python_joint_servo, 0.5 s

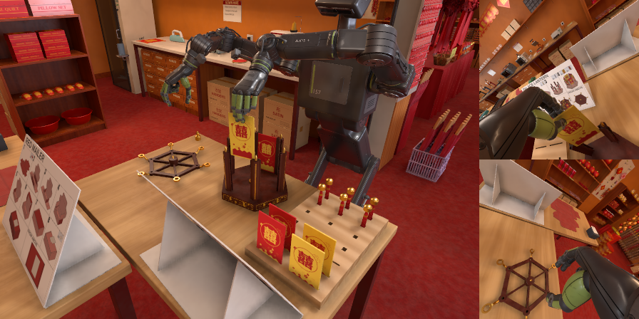R joints 126 66 -117 101 71 -77 67, 523 -400 244, 1 1 -100, 86 -51 0, 52, tips 15 13 124, 24 81 126, 6 80 125, -10 40 66, -21 39 59. L joints 119 5 -104 83 74 -82 92, 558 -37 289, 15 3 -99, -96 -21 -15, 0, tips 16 -42 123, 22 -55 125, 4 -55 126, -10 -40 66, -22 -39 60. Torso joints 408. Base. Camera 1169 530 626, -63 -59 -50, -68 73 0
right.servo_j([2.200, 1.145, -2.042, 1.770, 1.248, -1.337, 1.161])
right.gripper.move(0.052)
right.move_thumb(0.015, 0.013, 0.124)
right.move_index(0.024, 0.081, 0.126)
right.move_middle(0.006, 0.080, 0.125)
right.move_ring(-0.010, 0.040, 0.066)
right.move_little(-0.021, 0.039, 0.059)
left.servo_j([2.083, 0.083, -1.817, 1.450, 1.296, -1.428, 1.601])
left.gripper.move(0.000)
left.move_thumb(0.016, -0.042, 0.123)
left.move_index(0.022, -0.055, 0.125)
left.move_middle(0.004, -0.055, 0.126)
left.move_ring(-0.010, -0.040, 0.066)
left.move_little(-0.022, -0.039, 0.060)
torso.move(0.408)
base.move(0.000, 0.000, 0.000)

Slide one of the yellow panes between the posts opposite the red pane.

right.move_middle(0.006, 0.081, 0.125)
left.servo_j([2.099, 0.082, -1.798, 1.427, 1.313, -1.444, 1.569])
left.move_thumb(0.018, -0.058, 0.116)
left.move_index(0.020, -0.041, 0.120)
left.move_middle(0.005, -0.047, 0.122)
left.move_ring(-0.010, -0.040, 0.065)
left.move_little(-0.021, -0.039, 0.060)
